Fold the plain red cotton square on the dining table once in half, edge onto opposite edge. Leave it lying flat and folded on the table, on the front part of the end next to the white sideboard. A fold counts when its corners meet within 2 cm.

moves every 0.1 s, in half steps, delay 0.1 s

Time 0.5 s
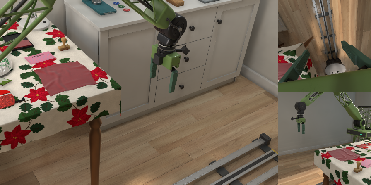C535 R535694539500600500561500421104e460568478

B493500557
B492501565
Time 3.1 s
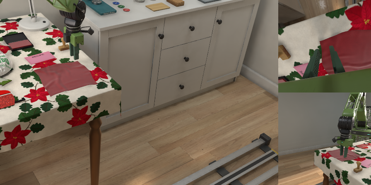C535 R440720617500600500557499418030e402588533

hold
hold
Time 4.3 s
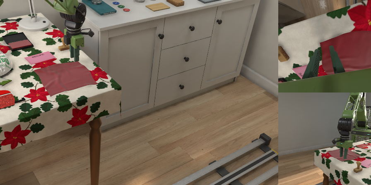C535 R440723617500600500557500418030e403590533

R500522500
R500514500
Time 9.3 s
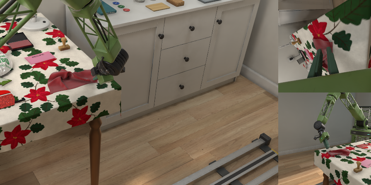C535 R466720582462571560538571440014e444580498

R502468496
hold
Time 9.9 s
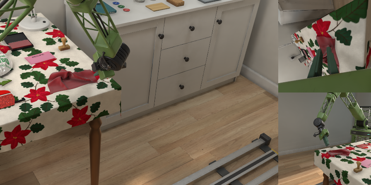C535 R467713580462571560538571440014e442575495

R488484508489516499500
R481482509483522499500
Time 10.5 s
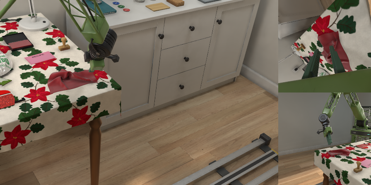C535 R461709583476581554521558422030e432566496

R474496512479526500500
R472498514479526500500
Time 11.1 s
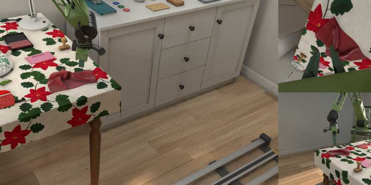C535 R452708587489592538495537407030e417561502

R468504515482524500500
R466508516482526500500
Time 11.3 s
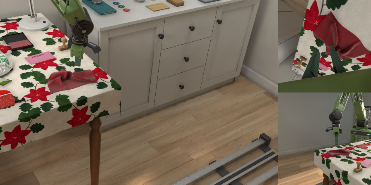C535 R448708589493594532486531406030e413561504

R465512514480526499500
R462514517479526500500
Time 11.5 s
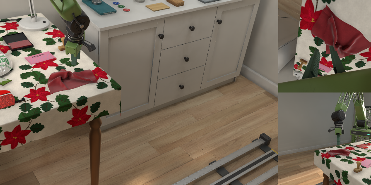C535 R445709590496597526477524406030e409561507

R460518518479526500500
R459522520479526500500
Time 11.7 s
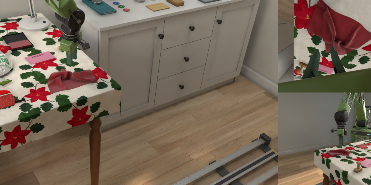C535 R441711592498598518468516407030e406563511

R456528519479528500500
R460538518482526500500
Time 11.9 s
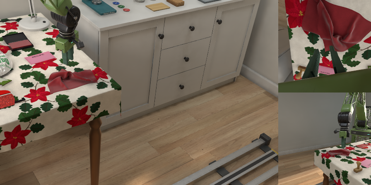C535 R436714595499599510458509409030e402566516

R468550515484520500500
R478558508489512499500
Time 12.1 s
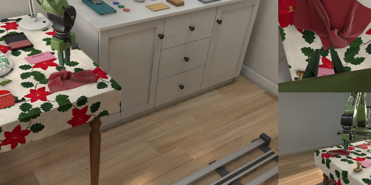C535 R431718596500600503450503413030e399570520

R491552505
R498536501500502500500
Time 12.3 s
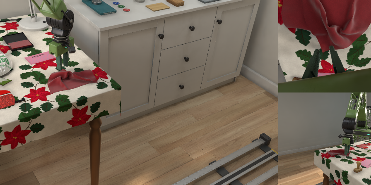C535 R429725597500600500447500415030e398575525

R500522500
R499510498
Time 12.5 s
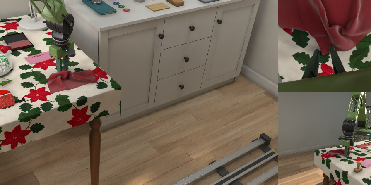C535 R430728597500600500446500416030e399578527

hold
hold
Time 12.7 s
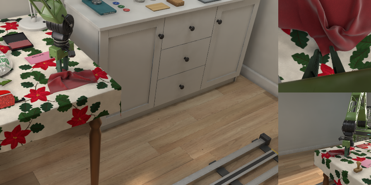C535 R430728597500600500446500416030e399578527

R500510500500500500470
R500514500
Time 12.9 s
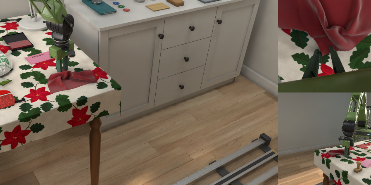C535 R430728597500600500446500416029e399578527

hold
hold
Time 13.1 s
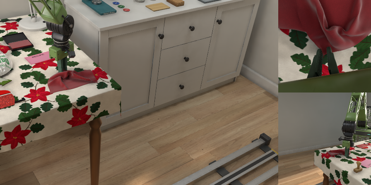C535 R429729597500600500447499416008e399579528

hold
hold
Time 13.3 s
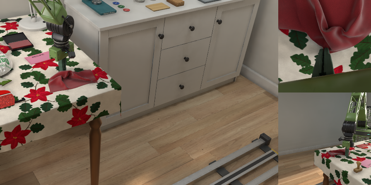C535 R429730597500600500446500416002e399579528

hold
R500480494506490500500
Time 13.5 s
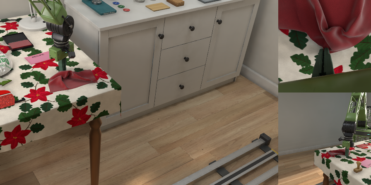C535 R429730597500600500447500416002e399579528

R500458487513480500500
R499448477516476500500
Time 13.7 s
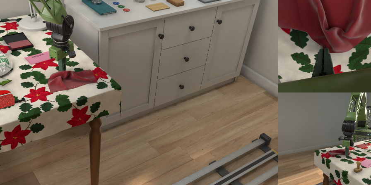C535 R430727596500600503451502413002e399577526

R499458472516472500500
R499466469517470501500
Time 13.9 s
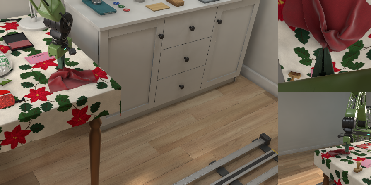C535 R429721594500600509460508409002e399571522

R500470466518470503500
R498478464517472501500
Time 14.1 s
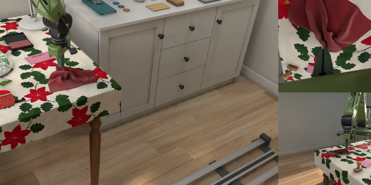C535 R429718590498599516471514405002e399566517

R498482464516474500500
R497484466514476501500
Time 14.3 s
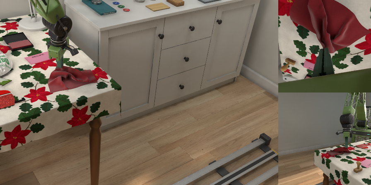C535 R429715586496598522481520404002e400561512

R497488466514476501500
R498490467513476500500
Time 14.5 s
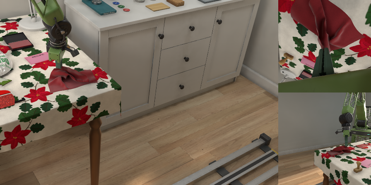C535 R429714582493596526489526404002e401558508

R500492466511478501500
R498496467511478501500
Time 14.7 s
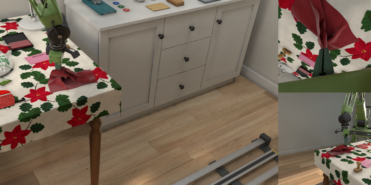C535 R429713578491595530498530405002e403556505

R499500469513478500500
R497500466513478500500
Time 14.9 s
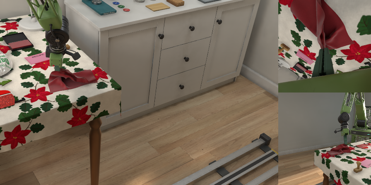C535 R428712575488593534506535406002e405554503

R497498466513478500500
R500498479508486501500
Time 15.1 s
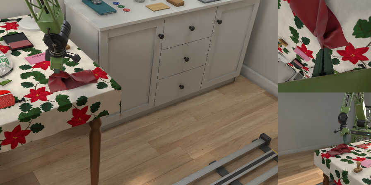C535 R428712571486592538513539409002e407553500

R501500492
hold
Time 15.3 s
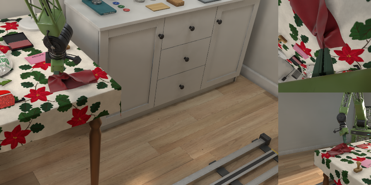C535 R428712569484591539517542411002e408553498

hold
hold
R497504487507490499500
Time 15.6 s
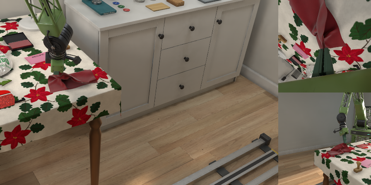C535 R428712569484591539517542411002e408553498

R494510471513480500500
R496516464516476500500
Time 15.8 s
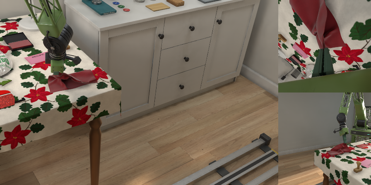C535 R428712569483590540518542411002e409553498

R495520467516476500500
R495526467516478500500
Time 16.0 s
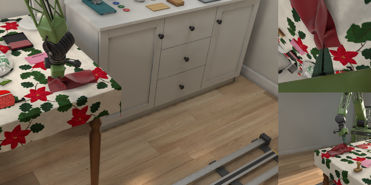C535 R427714564479587544528548417002e413554497

R495530470514480501500
R495536476511484501500
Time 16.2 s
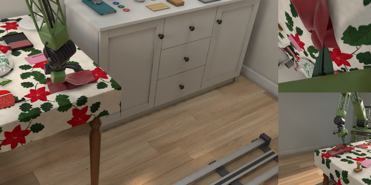C535 R427717560476585547535553423002e417556496

R497534481507488499500
R498522489
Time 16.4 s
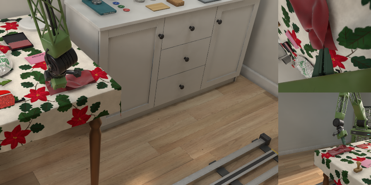C535 R426720558473583549538556426002e421559497

R499508496501498502500
hold
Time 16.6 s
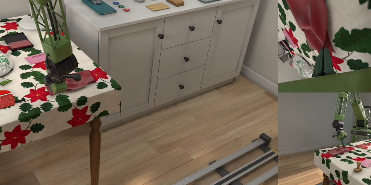C535 R426724556472582550541557429002e423561498

hold
hold
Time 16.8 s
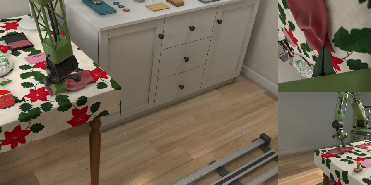C535 R426724556471582550541558429002e423561498

R500498500500500500514
R500498500500500500512
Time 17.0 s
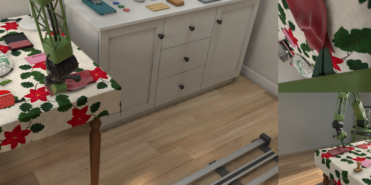C535 R426724556471582550541558429002e423561498

R500500500
hold
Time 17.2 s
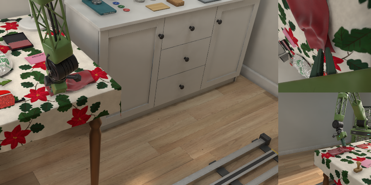C535 R426723556471582550541558429014e423561498

R502496499
R509482487
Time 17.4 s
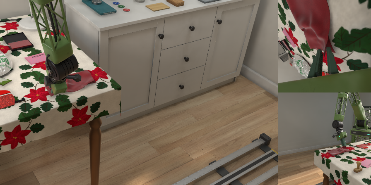C535 R426724556471582550541558429014e423561498

R515468474
R518458469
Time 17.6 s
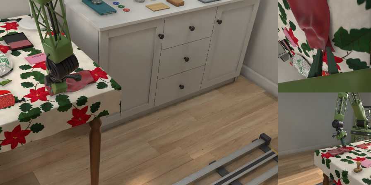C535 R427722555471582550541558429014e423560496

R516460473
R511476482
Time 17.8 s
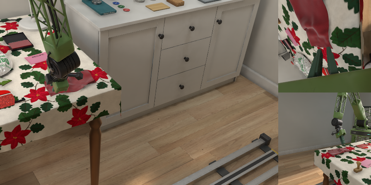C535 R429717551471582550541558429014e423556491

R503494495
hold
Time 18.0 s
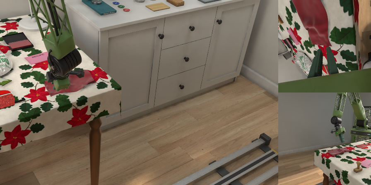C535 R430714549471582550541558430014e423554488

hold
R513472481500500500540
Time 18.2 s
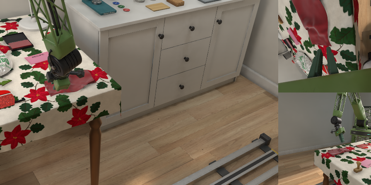C535 R430714549471582550541558429014e423554488

R524444461500500500540
R532434446500500500540
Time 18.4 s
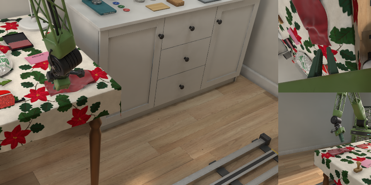C535 R431712548471582550541558429014e423552486

R537444445500498500540
R537454442500498500540
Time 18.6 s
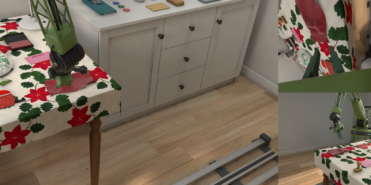C535 R434706543471582550541558429029e422546478

R532466446499500498530
R519482470
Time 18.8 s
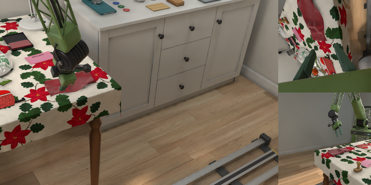C535 R439699535471581550541558430064e422542471

R505494490
hold
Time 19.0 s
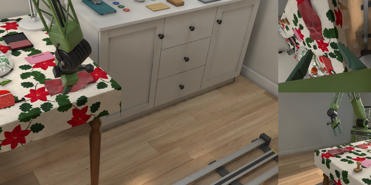C535 R441697531471582550542557429080e423540467

hold
R498502525492502497460
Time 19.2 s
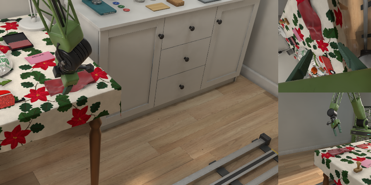C535 R441697531471582550542557429080e423540467

R498506549482504492460
R497510564477504488460
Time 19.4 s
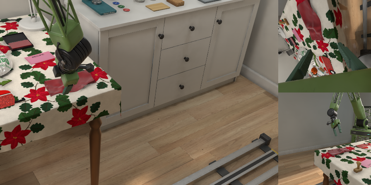C535 R441697531472582549541557429080e421540469

R498510562475504487464
R497514561478506487500
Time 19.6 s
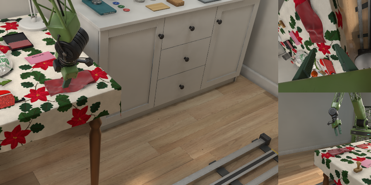C535 R441698540477588541543547423053e417541474

R497516558480506489500
R497516555480504489500
